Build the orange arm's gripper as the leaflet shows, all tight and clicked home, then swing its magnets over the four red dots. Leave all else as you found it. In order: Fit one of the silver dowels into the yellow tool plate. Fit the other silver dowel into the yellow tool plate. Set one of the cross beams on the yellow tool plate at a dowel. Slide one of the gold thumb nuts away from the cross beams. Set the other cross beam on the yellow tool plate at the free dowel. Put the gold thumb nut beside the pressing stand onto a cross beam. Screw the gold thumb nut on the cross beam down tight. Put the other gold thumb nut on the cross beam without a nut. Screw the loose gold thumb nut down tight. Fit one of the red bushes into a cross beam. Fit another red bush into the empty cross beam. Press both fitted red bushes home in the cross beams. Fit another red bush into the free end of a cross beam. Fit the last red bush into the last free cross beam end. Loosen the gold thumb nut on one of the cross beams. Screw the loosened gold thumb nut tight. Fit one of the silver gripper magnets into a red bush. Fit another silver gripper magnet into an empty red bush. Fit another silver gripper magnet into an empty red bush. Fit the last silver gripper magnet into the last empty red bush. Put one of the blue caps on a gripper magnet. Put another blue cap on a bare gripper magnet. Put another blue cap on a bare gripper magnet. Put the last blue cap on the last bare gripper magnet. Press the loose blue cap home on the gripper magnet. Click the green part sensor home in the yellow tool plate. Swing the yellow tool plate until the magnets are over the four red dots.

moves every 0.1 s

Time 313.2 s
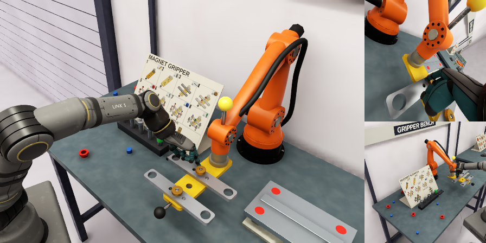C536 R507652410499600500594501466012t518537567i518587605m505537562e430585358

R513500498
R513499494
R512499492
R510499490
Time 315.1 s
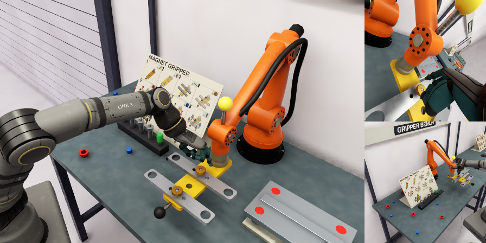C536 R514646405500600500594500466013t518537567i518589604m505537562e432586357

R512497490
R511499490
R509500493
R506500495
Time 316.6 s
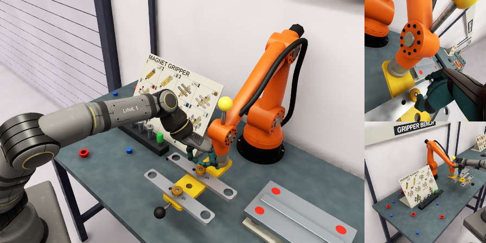C536 R518645402500600500594500466040t515517602i518589604m503552597e434587356

Rt498466507m500539517
Rt499481498m500524502
Rm500512499
hold
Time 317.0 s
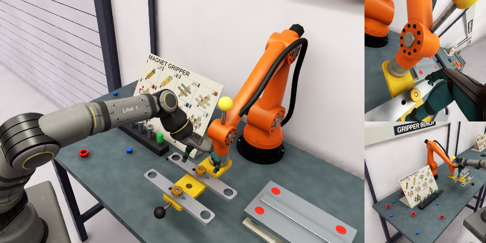C536 R518645402500600500594500466081t513491603i518589604m503587605e434587356

hold
R499500499t500499500m500501500 B501500500
R498500498 B502500500
R497500498 B504500500
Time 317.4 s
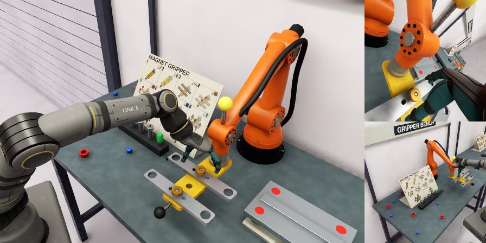C536 R518645402500600500594500466081t513489603i518589604m503590605e434587356

R496499497 B505500500
R495499497 B506500500
R493500496 B507500500
R492500495 B508500500
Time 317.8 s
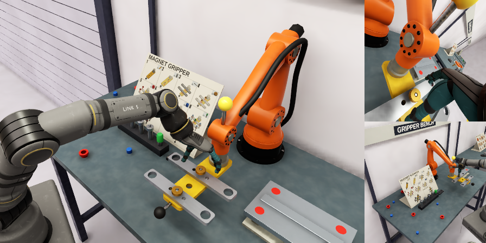C536 R518645402500600500594500466081t513489603i518589604m503590605e434586357

R492500495 B509500500
R491500494 B509500500
R490500494 B510500500
R489500494 B511500500
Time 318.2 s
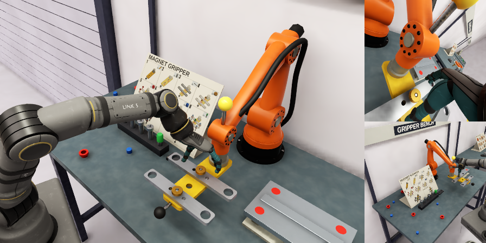C536 R518645402500600500594500466081t513489603i518589604m503590605e433584358

R489500493 B511500500
R489500493 B511500500
R489499493 B511500500
R489500493 B512500500
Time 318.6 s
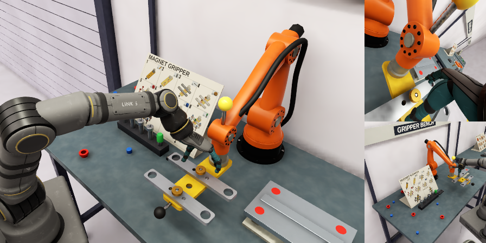C536 R518645402500600500594500466081t513489603i518589604m503590605e432581360

R489500493 B511500500
R489500493 B511500500
R489500493 B510500500
R491499494 B510500500
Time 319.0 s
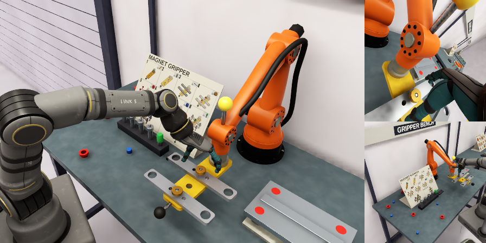C536 R518645402500600500594500466081t513489603i518589604m503590605e431579363

R492500494 B509500500
R492500495 B508500500
R493500495 B507500500
R494499496 B506500500
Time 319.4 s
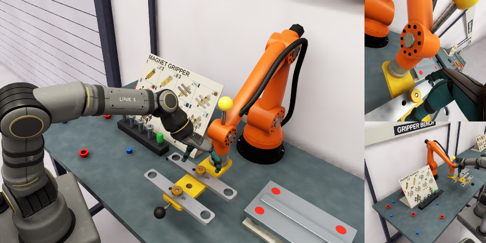C536 R518645402500600500594500467081t513489603i518589604m503590605e429577366

R495500496 B505500500
B503500500
R498500498 B502500500
hold
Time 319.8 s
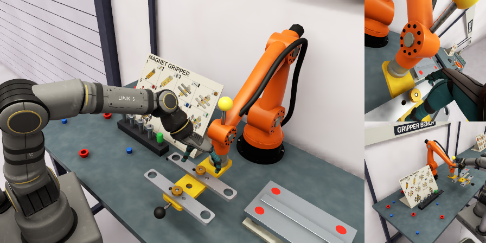C536 R518645402500600500594500466081t513489603i518589604m503590605e428577368

hold
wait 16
Rt500502501i500497501m500497500
Rt500508501i500492501m500491500
Rt500511501i500488501m500488500
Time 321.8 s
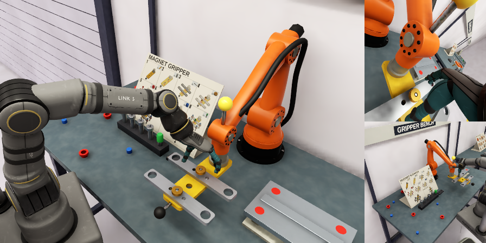C536 R518645402500600500594500466081t513492604i518585605m503587605e428577368

Rt500512501i500489500m500488500
Rt500512500i500490499m500488500
Rt500511500i500491500m500489500
Rt500504500i500499500m500499500
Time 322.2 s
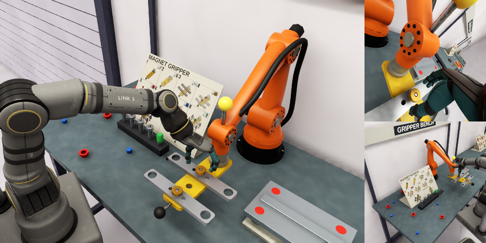C536 R518645402500600500594500466053t513506605i518571605m503572605e428577368

Ri500498500m500499500
Rt499500500m500499500
Rt500506500i500495500m500496500
Rt500501500i500498500m500498500
Rt500501500i500498500m500499500
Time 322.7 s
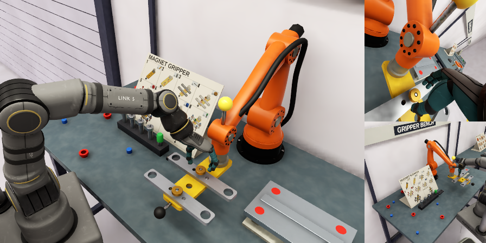C536 R518645402500600500594500466046t513510605i518568605m504569605e428577368

Rt500506499i500495499m500497499
Rt500502500i500498500m500499500
Rt500507499i500496500m500497500
R501502500t500498500i500503500m500501500
R501504500
